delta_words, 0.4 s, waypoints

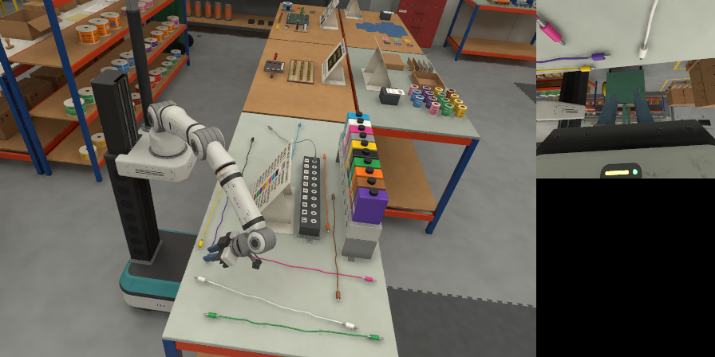R -133 957 783, -75 61 23, -24 7 -97, 27. Base. Camera 1066, 4 62 78, 100 -7 0

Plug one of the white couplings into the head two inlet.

R left 19 down 56 near 30 tipnear 3 cw 3 tipleft 4 B500500500
